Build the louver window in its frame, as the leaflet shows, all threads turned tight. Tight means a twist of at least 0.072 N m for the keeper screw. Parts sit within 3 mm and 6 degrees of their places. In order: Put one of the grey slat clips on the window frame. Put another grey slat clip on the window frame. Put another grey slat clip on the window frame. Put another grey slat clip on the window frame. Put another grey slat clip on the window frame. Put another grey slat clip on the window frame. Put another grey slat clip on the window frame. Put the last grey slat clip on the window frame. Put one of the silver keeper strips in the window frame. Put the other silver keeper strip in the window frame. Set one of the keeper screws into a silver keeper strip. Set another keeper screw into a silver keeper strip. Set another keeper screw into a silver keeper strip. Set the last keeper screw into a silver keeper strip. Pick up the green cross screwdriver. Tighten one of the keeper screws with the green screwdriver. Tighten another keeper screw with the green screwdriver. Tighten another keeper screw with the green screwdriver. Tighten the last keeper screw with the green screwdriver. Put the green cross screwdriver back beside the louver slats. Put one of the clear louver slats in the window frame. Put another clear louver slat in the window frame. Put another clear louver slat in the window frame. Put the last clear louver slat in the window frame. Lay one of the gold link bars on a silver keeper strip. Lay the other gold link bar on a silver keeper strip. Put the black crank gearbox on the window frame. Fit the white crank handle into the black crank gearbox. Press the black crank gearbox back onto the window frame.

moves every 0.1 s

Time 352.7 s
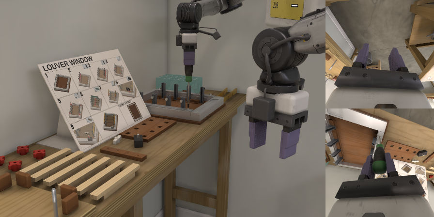C516 R520558596501600500497500400029e565501663 L546567410500600499566500425052e603485363

R500500500500457500500
R500500500500456500500
R500499500500456500500
R500499500500457500500
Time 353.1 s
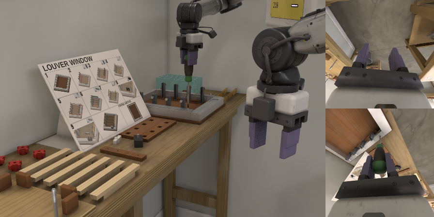C516 R520559596500600501558500419029e565500663 L546567410500600499566500425052e603485363

R500500500500457500500
R500500500500457500500
R500500500500457500500
R500500499500457500500
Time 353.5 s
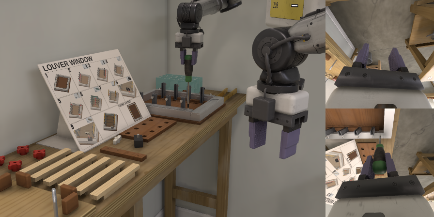C516 R520558596500600501595500469029e565500664 L546567410500600499566500425052e603485363

R500500499500457500500
R500500501499456500500
R500499502499466500500
R500499500500484500500
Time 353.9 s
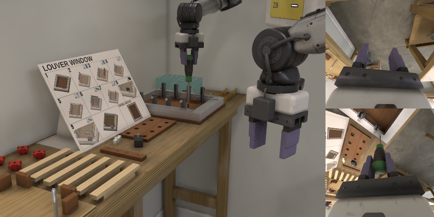C516 R520558597500600500594500535029e565498664 L546567410500600499566500425052e603485363

hold
R500500500500499500500
R500500501
hold
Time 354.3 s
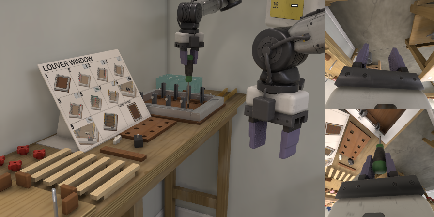C516 R520558597500600500592500539029e565498664 L546567410500600499566500425052e603485363

hold
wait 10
R499500500
R499499501
hold
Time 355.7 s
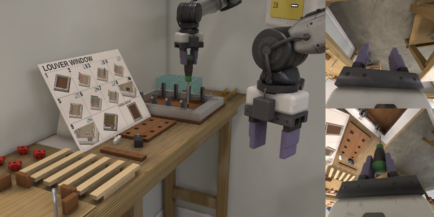C516 R520558597500600500592500539029e565498664 L546567410500600499566500425052e603485363

hold
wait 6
R499501500
hold
R500502500
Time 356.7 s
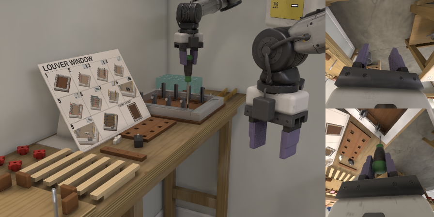C516 R520559597500600500592500539029e565498664 L546567410500600499566500425052e603485363

R501502500
R500502500
R500502500
R500502500
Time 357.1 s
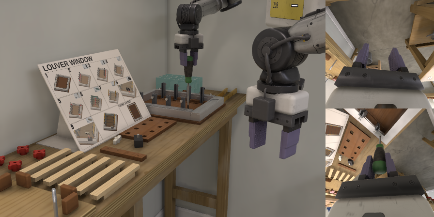C516 R520560597500600500592500539029e565499664 L546567410500600499566500425052e603485363

R500502500
hold
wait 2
R499502500
hold
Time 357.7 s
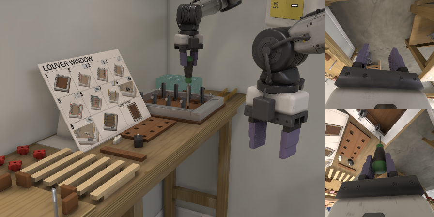C516 R520560597500600500592500539029e565499664 L546567410500600499566500425052e603485363

hold
R500503500
hold
R501503500500506501500
R501503498501517501500
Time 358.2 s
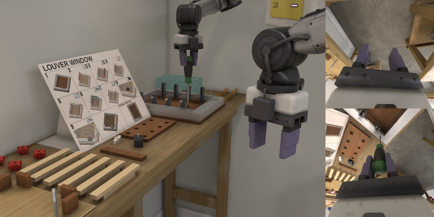C516 R520560597500600500593500536029e565499664 L546567410500600499566500425052e603485363

R501503498501525501500
R499503500500527500500
R499503502499527500500
R501503500500528501500
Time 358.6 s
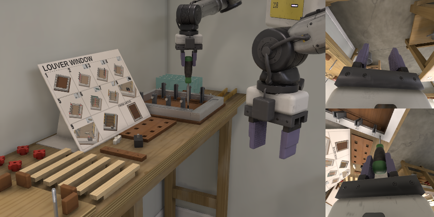C516 R520560597501600500600499500029e565500664 L546567410500600499566500425052e603485363

R501503499501528501500
R500503500500528500500
R500504500500524500500
R501503500500517501500
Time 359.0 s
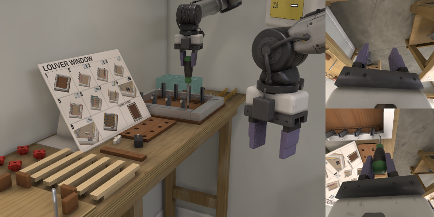C516 R520560597500600500593500462029e565500664 L546567410500600500566500425052e603485363

R501503500500511501500
R500503500500510500500
R500504500500510500500
R500504500500510500500
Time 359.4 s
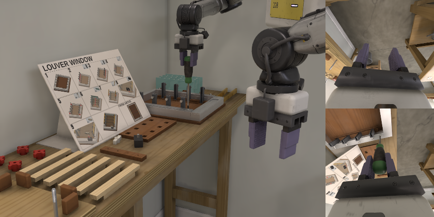C516 R520560597500600500586500449029e565500664 L546567410500600499566500425052e603485363

R500503500500509500500
R500503498501509500500
R502503498501510501500
R502503500500510501500
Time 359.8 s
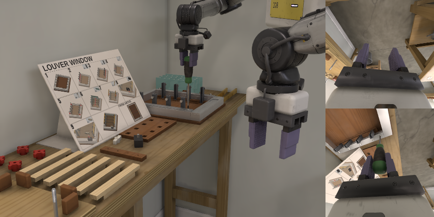C516 R520560596501600501580500440029e565501663 L546567410500600499566500425052e603485363

R500503502499510500500
R500504500500510500500
R501504500500509500500
R500500499500497500500
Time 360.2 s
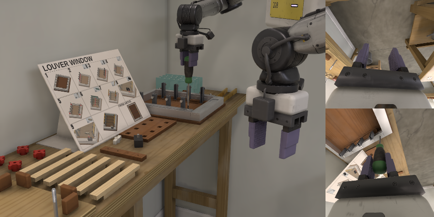C516 R520560597500600501570500428029e565501664 L546567410500600499566500425052e603485363

hold
hold
hold
hold
hold
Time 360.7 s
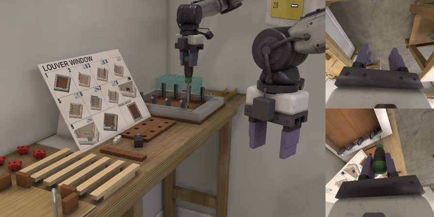C516 R520560596500600501574500432029e565501663 L546567410500600499566500425052e603485363

R500502500
R500503500
hold
hold
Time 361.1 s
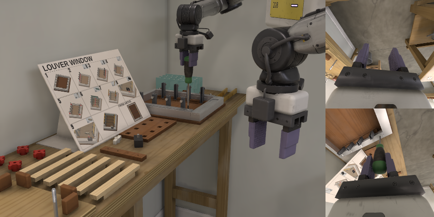C516 R520560597500600501574500432029e565501663 L546567410500600499566500425052e603485363

R500503500500502500500
R500503500500503500500
R500503500500504500500
R500503500500504500500
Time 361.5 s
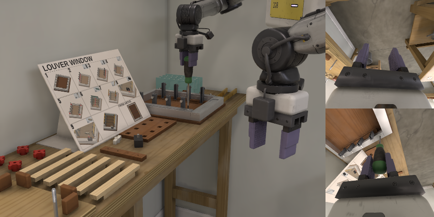C516 R520560597501600500571500429029e565501663 L546567410500600499566500425052e603485363

R502502500500504501500
R502503500500503501500
R500503500500503500500
R499503500500504499500
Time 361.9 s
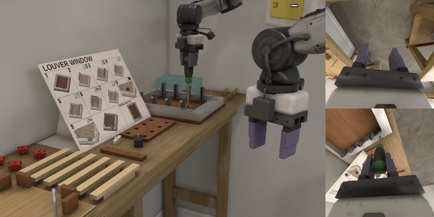C516 R520560597500600500567500426029e565501664 L546567410500600499566500425052e603485363

R500502500500504500500
R500500500500499500500
hold
hold
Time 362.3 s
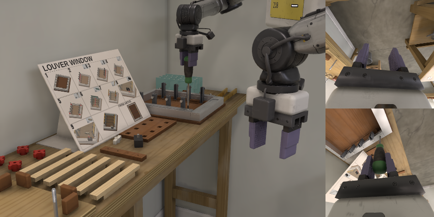C516 R520560597501600500567500426029e565501663 L546567410500600499566500425052e603485363

hold
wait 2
R500495500
R501490501
R503485505500501500500
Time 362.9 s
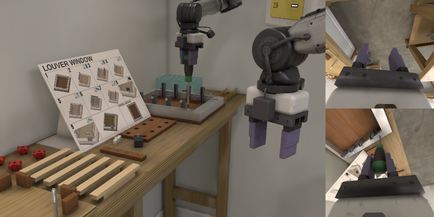C516 R520558597501600500567500426029e565499664 L546567410500600499566500425052e603485363

R506485511500503500500
R511490522500505500500
R516496531500507500500
R519499536500508500500
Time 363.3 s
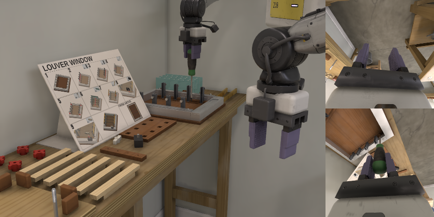C516 R525554605500600500562500422029e570478666 L546567410500600500566500425052e603484363

R521500537500509500500
R521500538500509500500
R520499539500509500500
R519499537500508500500
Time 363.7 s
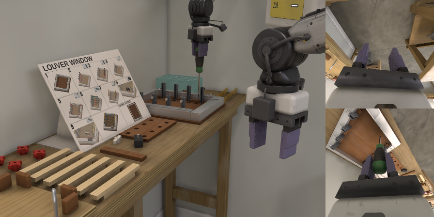C516 R533554621500600500551500414029e577452662 L546567410500600500566500425052e603484363

R518500535500508500500
R517500532500507500500
R516499530500506500500
R515499526501506500500
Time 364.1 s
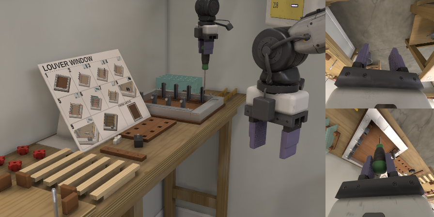C516 R541554635500600500542500409029e581440658 L546567410500600499566500425052e603485363

R513499523501506500500
R512500522500505500500
R511500521500505500500
R510500519500504500500
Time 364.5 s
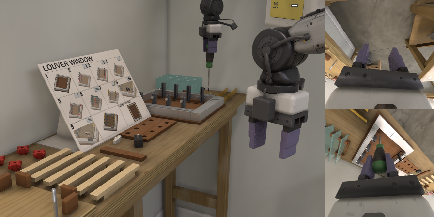C516 R546554645499600500535500406029e584436655 L546567410500600499566500425052e603485363

R508501515500503500500
R506504511500502500500
R503506505501502499500
R500506501
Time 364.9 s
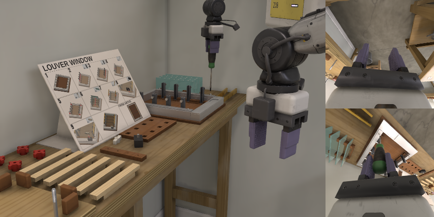C516 R549555650500600500531500405029e584436655 L546567410500600499566500425052e603485363

R500505501500500500500
R500503501
hold
hold
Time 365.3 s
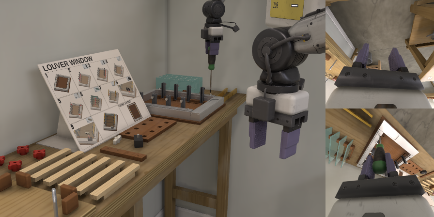C516 R548557650500600500531500405029e583437656 L546567410500600499566500425052e603485363

hold
R501500501
R501500502
hold
hold
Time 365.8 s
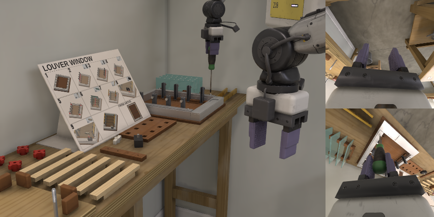C516 R549557651500600500531500405029e584437656 L546567410500600499566500425052e603485363

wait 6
R500499500
R500498501
hold
hold
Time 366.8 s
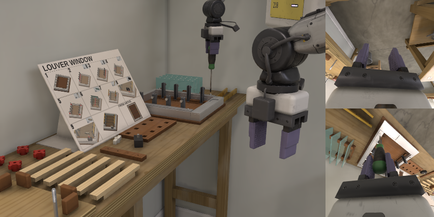C516 R549556651500600500531500405029e584436656 L546567410500600499566500425052e603485363

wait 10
R500500500
R500501500
hold
R500501500
R500501500
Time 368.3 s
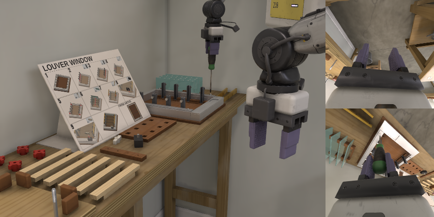C516 R549557651500600500531500405029e583437656 L546567410500600499566500425052e603485363

R500502500
hold
R500501500
R500501500
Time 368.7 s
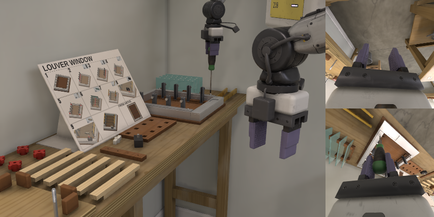C516 R549557651500600500531500405029e583437656 L546567410500600499566500425052e603485363

hold
R500501500
R500501500
R500501500
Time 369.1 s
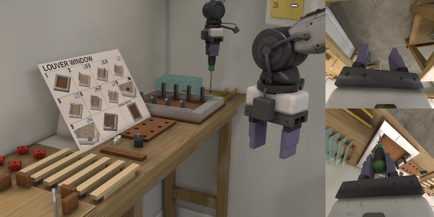C516 R549558651500600500531500405029e583438657 L546567410500600499566500425052e603485363

R500501501
R500501501
R500501500
R500502499
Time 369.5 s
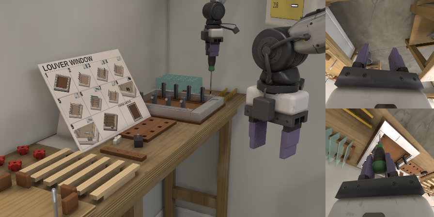C516 R549559651500600500531500405029e583438657 L546567410500600499566500425052e603485363

hold
hold
R500500500500500500500
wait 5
R500501500
hold
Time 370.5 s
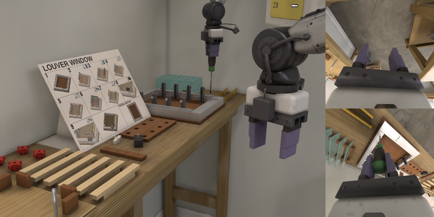C516 R549559651500600501531500405029e583439657 L546567410500600499566500425052e603485363

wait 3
R501502500
hold
R501501500
R500501500
hold
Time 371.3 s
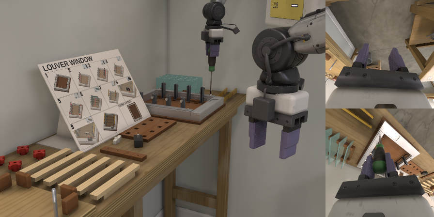C516 R549559651500600500531500405029e583438657 L546567410500600499566500425052e603485363

hold
R500502500
R499502499
R499501499
hold
